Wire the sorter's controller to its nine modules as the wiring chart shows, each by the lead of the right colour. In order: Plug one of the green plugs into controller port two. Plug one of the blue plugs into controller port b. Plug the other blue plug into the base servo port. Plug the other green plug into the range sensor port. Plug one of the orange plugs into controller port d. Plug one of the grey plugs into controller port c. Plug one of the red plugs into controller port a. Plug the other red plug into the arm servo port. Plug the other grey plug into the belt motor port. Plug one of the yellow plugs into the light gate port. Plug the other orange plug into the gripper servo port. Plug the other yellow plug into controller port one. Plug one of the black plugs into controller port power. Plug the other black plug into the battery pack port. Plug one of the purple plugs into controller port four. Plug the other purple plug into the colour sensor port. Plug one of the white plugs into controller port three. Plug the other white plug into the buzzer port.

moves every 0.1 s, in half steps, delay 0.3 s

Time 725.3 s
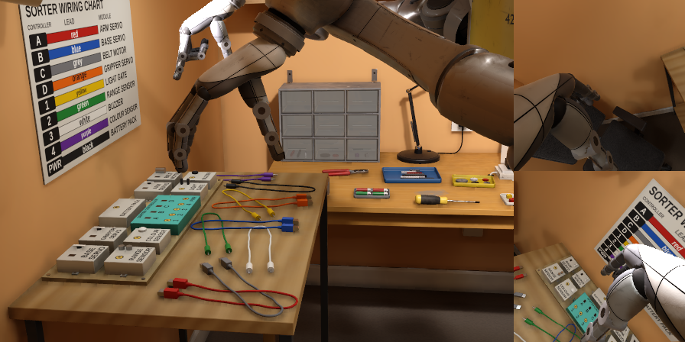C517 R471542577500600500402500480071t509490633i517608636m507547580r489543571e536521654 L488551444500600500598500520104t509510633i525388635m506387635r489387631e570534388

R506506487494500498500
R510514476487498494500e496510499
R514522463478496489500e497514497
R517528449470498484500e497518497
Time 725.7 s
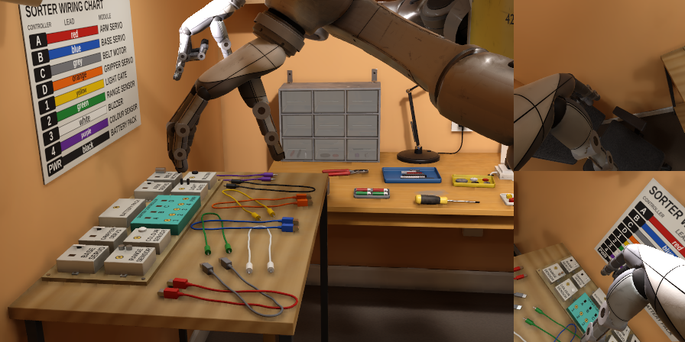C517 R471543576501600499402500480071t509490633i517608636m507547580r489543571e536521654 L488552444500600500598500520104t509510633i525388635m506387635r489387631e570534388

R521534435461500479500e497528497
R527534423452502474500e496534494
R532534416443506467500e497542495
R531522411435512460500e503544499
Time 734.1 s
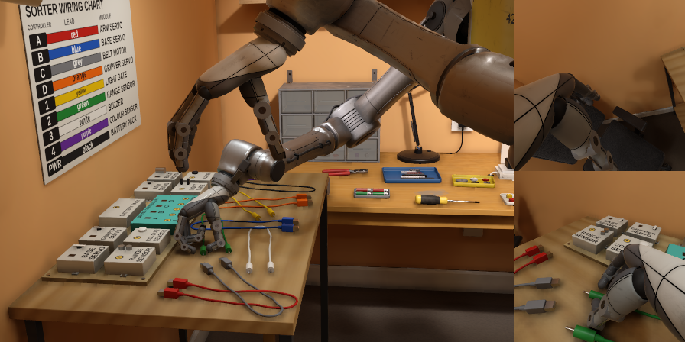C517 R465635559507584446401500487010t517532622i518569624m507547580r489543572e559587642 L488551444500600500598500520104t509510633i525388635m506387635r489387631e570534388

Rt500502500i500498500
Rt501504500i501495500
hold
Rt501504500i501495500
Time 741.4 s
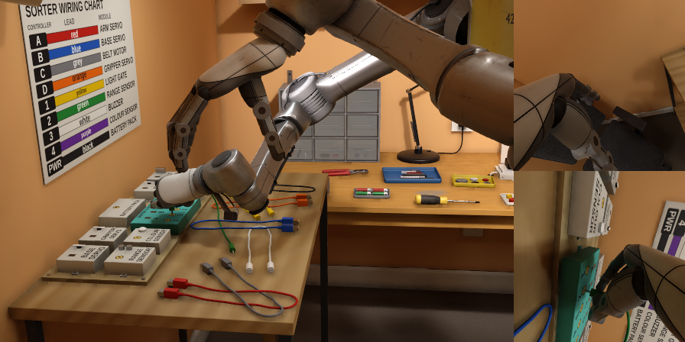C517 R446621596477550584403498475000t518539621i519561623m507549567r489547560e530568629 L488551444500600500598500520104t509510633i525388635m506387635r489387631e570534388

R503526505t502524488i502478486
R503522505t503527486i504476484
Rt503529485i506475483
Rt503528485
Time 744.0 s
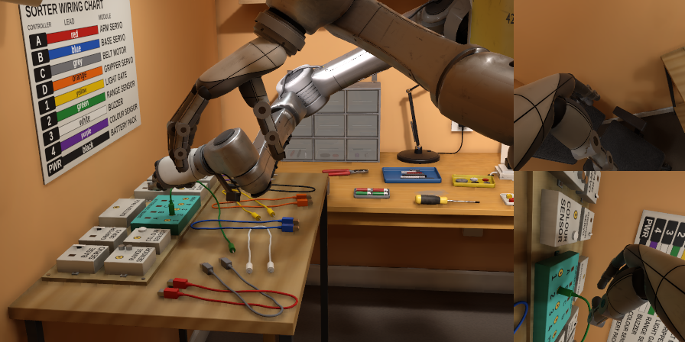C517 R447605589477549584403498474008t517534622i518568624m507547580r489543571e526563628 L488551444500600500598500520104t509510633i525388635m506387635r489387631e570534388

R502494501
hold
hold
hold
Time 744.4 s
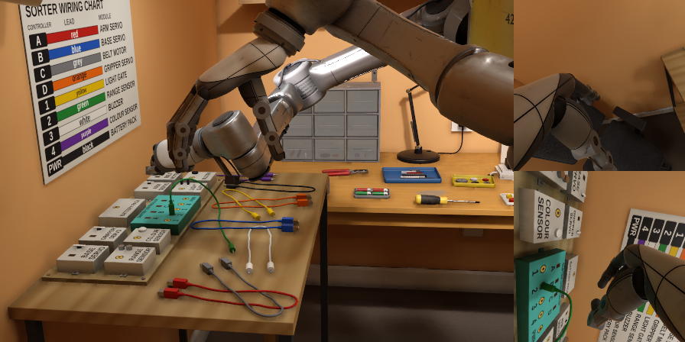C517 R447598589477549584403499475010t517532622i518570624m507547580r489543571e525559629 L488551444500600500598500520104t509510633i525388635m506387635r489387631e570534388

hold
Rt499496504i499507506
Rt496483511i497522512
Rt494468512i498532511
Rt494464505i500532503
Rt496475499i501520498
hold
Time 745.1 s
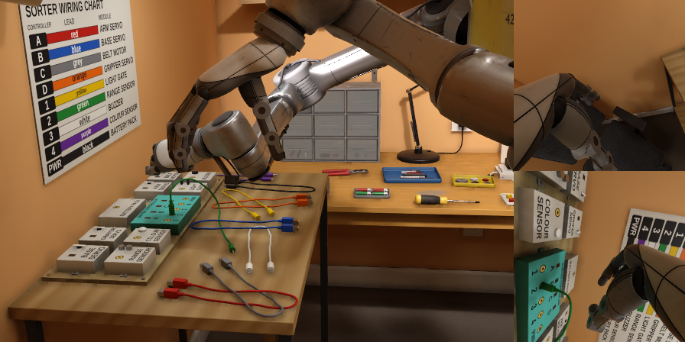C517 R447598589478548585403499475029t514522631i516585634m507547580r489543571e525559629 L488551444500600500598500520104t509510633i525388635m506387635r489387631e570534388

hold
hold
Rt500499500
Re502512494
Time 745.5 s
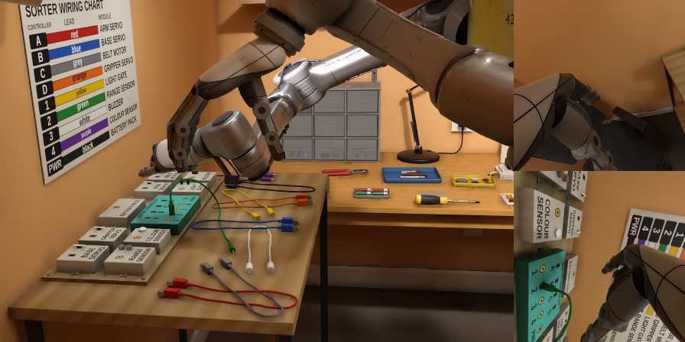C517 R447598589478548585403499475072t509491633i516612634m507547580r489543571e525559629 L488551444500600500598500520104t509510633i525388635m506387635r489387631e570534388

Re514538490
Re524558485
R502498501e528566480
Re530568474
Re528562471
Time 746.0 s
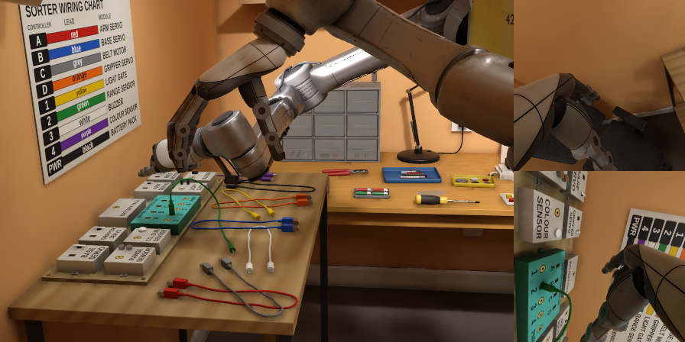C517 R447598589478549584403499475074t509490633i516612634m507547580r489543571e526563629 L488551444500600500598500520104t509510633i525388635m506387635r489387631e570534388

hold
R502500501501500503500
R502498501
hold
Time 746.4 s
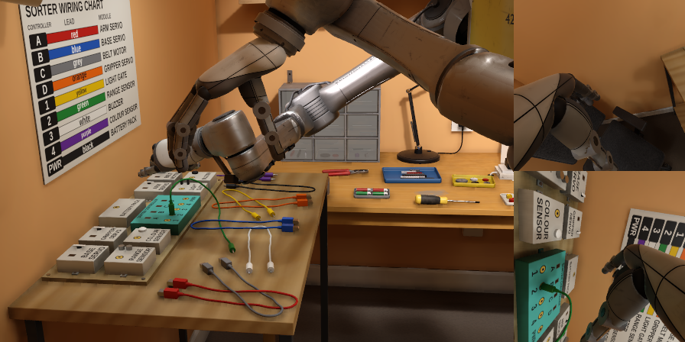C517 R447598589478549584403499475074t509490633i516612634m507547580r489543571e532576625 L488551444500600500598500520104t509510633i525388635m506387635r489387631e570534388

hold
hold
R515502505489492496500t501503501i500493502
R529506509475484492500t501507501i500489502
R541510516463476486500t502510501i500487501
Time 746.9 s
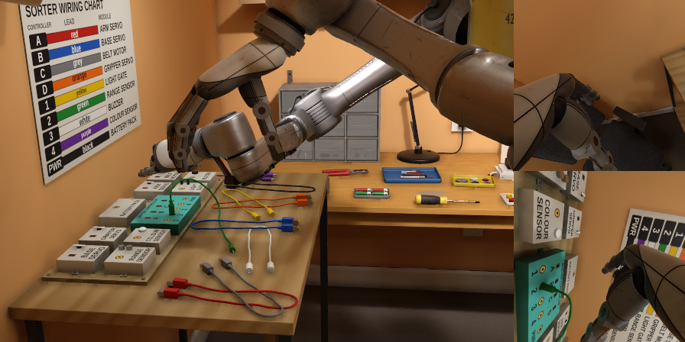C517 R447598589477548584403498475074t509490633i516612634m507547580r489543571e533577624 L488551444500600500598500520104t509510633i525388635m506387635r489387631e570534388

R548514520455472483500t502510500i500489500
R552516521452470478500t502509499i500491499
R550516521453468476500t502509500i500491500
R548516520454468472500t502510500i500490500
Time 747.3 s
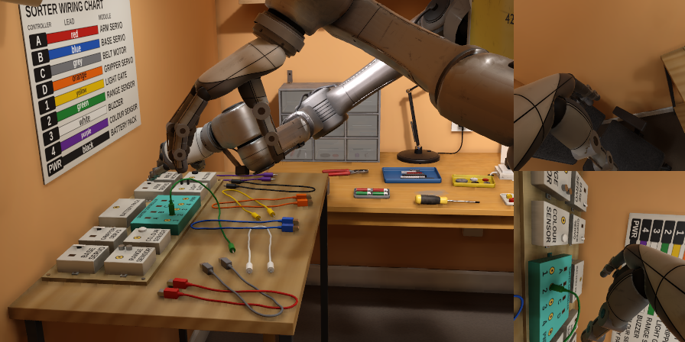C517 R452600590473562574406499466061t510497634i516601636m507547580r489543571e539577633 L488552444500600500598500520104t509510633i525388635m506387635r489387631e570534388

R548518520455468471500t502510500i500489500
R546518519456468467500t502511500i500489500
R546520519459468465500t502510500i500489500
R544520519460470462500t502508500i500489500
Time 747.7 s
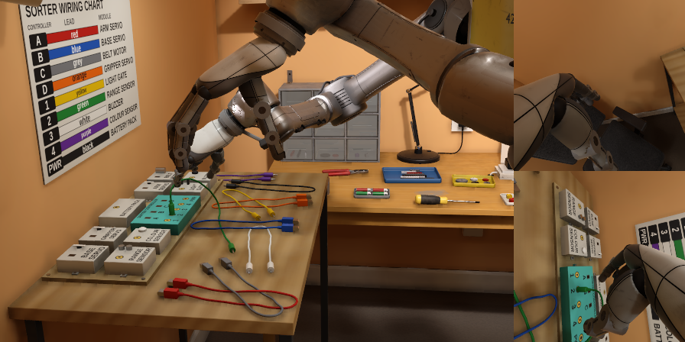C517 R462605593472585543416500446043t512509634i516589636m507547580r489543571e554573651 L488551444500600500598500520104t509510633i525388635m506387635r489387631e570534388

R544522519462470460500t501507500i500495500
R541520517463470458500t501508500i500495500
R541520516466470457500t502509501e482472503
R540520513469470454500t500508498i501487497m500500499r500500499e471502484
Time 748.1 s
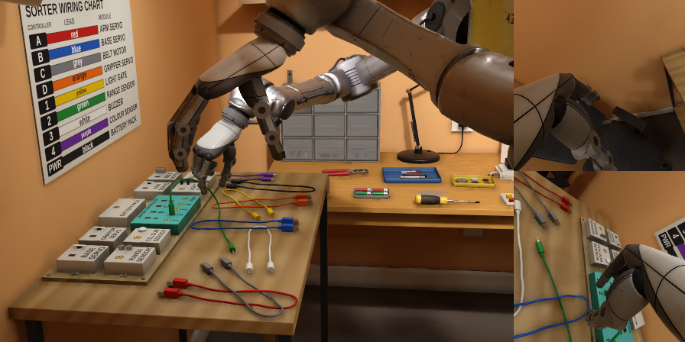C517 R472610595488598512430500428024t514521634i516575636m507547580r489543571e562560663 L488551444500600500598500520104t509510633i525388635m506387635r489387631e570534388

R541522511471468453500t500499500i500499500m499500501r501500500
R541520511474468451500t500499500r501500500
R541522509478468451500t500504500i500498500m500500501r499500500
R540522507482470452500t502519495i503482494m500500497r499500497
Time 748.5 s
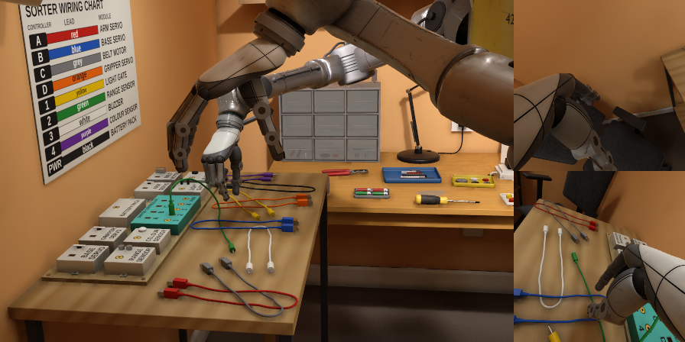C517 R481615597517598490447500415010t515531634i517568635m507547580r489543571e561553665 L488551444500600500598500520104t509510633i525388635m506387635r489387631e570534388

R536520505485472455500t500501500i499502500m500500499r499500500
R530516504491476463500r500500501
R525510502495482471500m500500502
R515504501497488482500
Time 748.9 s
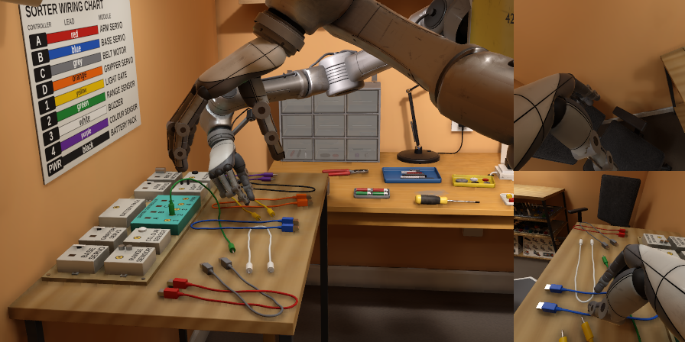C517 R490620599550584482467500406002t516536633i518561634m507547580r489543570e552559658 L488551444500600500598500520104t509510633i525388635m506387635r489387631e570534388

R506500500
Ri500501500
hold
R508500496
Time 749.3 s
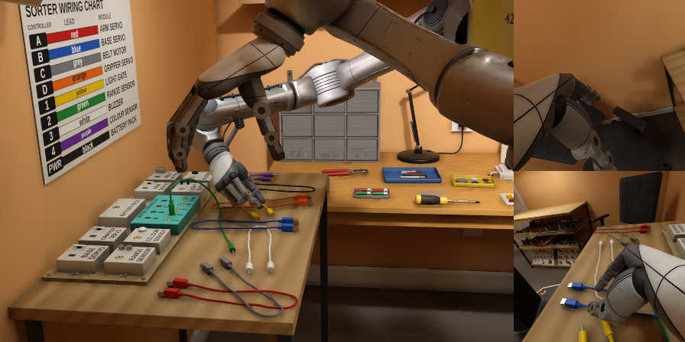C517 R496622600568571485479500402010t515532634i516568635m507548581r489543571e546563651 L488551444500600500598500520104t509510633i525388635m506387635r489387631e570534388

R537506491
R566516484
R575528482
R561536486
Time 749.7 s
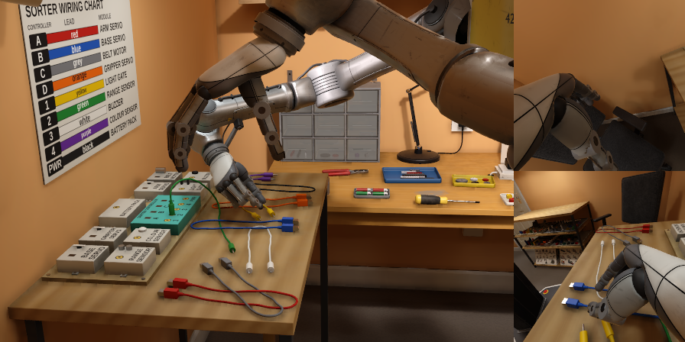C517 R497622600569571486480500402011t515531634i517569635m507548581r489543571e545563650 L488551444500600500598500520104t509510633i525388635m506387635r489387631e570534388

R539538492
R516532495
R505520497
hold
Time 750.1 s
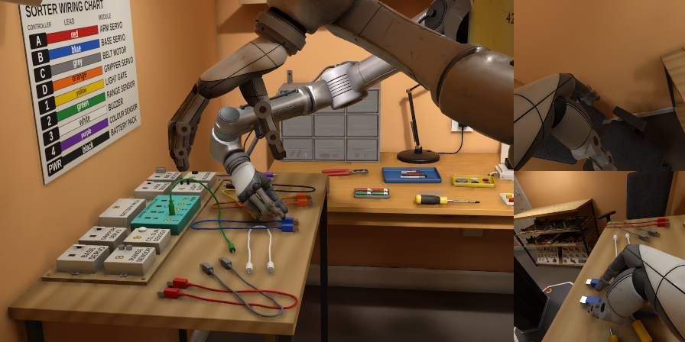C517 R510629597569571486480500402011t515531634i517569635m507548581r489543571e554566656 L488551444500600500598500520104t509510633i525388635m506387635r489387631e570534388

R504500499500498500500
hold
R503500499500500500500t500500501
Ri500499500
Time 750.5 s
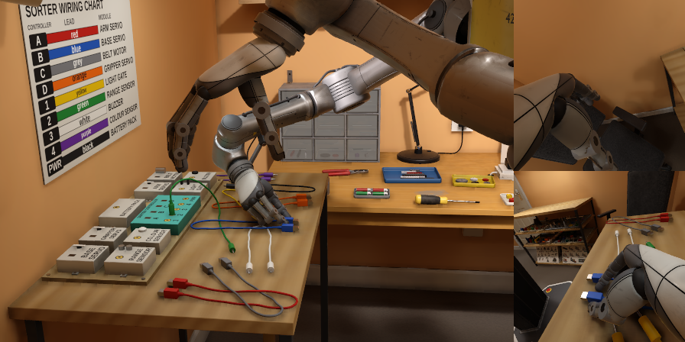C517 R511632597569571486480500402010t516532634i517569635m507548581r489543571e556568655 L488551444500600500598500520104t509510633i525388635m506387635r489387631e570534388

Rt500504500i500496500
Rt501505500
Rt501506500i500496500
Rt501505500i501496500
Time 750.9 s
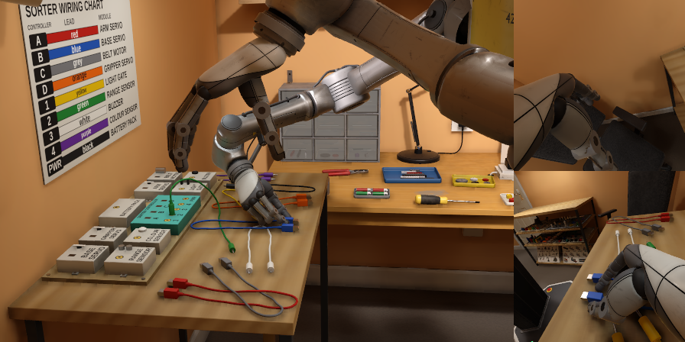C517 R511632597569571486480500402010t516532634i517568635m507548581r489543571e555568655 L488551444500600500598500520104t509510633i525388635m506387635r489387631e570534388

Rt501506500i501496501
Rt501506499i500496500
Rt501510497i501492497m500500499
Rt503526489i504476488m500500497r500500497
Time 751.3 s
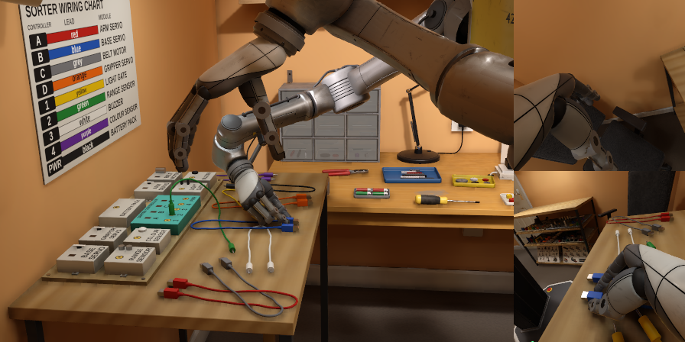C517 R511632597569571486480500402004t516536635i517564635m507547581r489543571e555568655 L488551444500600500598500520104t509510633i525388635m506387635r489387631e570534388

Rt505540479i508463478m500500496
Rt506543476i508460475r500500497
R503492499t506542476i506460474m500500497r500500497
R503482499t506542477m500500497r500500497
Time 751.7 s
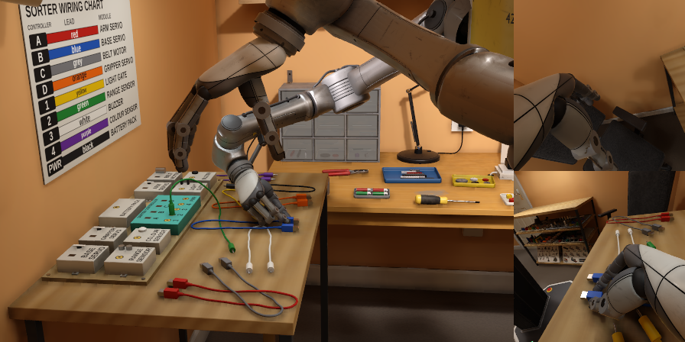C517 R511632597569571486480500402000t517539634i520562635m507548579r489544570e555568655 L488551444500600500598500520104t509510633i525388635m506387635r489387631e570534388

R502468501t505538479i508461477m500500497r500500497
R502460501t503531485i506467483m500500497r500501497
R503458499t502524490i504474488m500500497r500501497e494476511
R503464499t501519493i503479491m500500497r500501497
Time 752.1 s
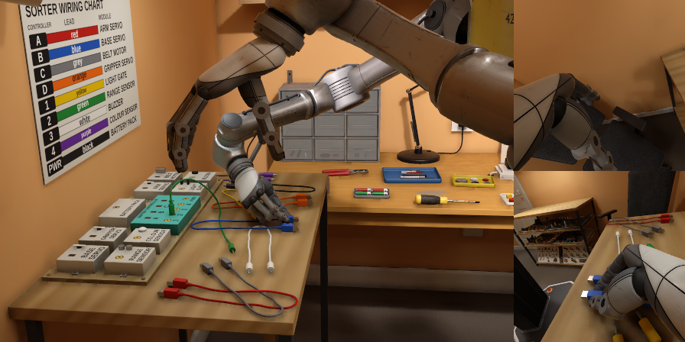C517 R511630596569571486480500402000t517540634i518562635m507548575r489544566e556567656 L488551444500600500598500520104t509510633i525388635m506387635r489387631e570534388

R503476499t502519493m500500497r500501497
Rt502520493m500500497
Rt502520493i504480492m500500497r500501498
Rt502521493m500501498r500502499
